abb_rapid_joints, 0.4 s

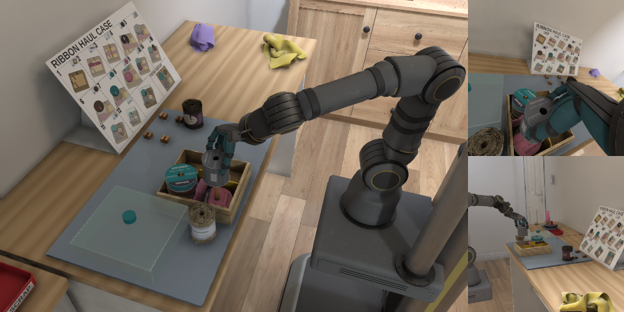R joints -10 -13 27 112 -34 55 104, 421 186 160, 29 30 -91, 72 -69 0, 40, tips 13 3 105, 12 73 106, 5 37 53. Torso joints 386. Base. Camera 180 770 749, 24 -70 -67, -95 -32 0
MoveAbsJ [-10.1,-12.9,26.7,112.3,-34.2,54.9,103.7], vmax, fine, tool0;
g_MoveTo 39.6;
Set_thumb [13.0,2.6,105.1];
Set_index [12.3,72.5,105.5];
Set_middle [5.2,37.0,53.2];
Set_torso [386.5];
Set_base [0.0,0.0,0.0];

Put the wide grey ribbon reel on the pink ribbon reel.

MoveAbsJ [-9.8,-12.3,27.4,115.4,-35.9,52.2,106.5], vmax, fine, tool0;
g_MoveTo 24.6;
Set_thumb [13.7,18.7,105.0];
Set_index [13.5,57.1,104.6];
Set_middle [5.2,37.0,53.1];
Set_base [0.0,-0.2,0.0];
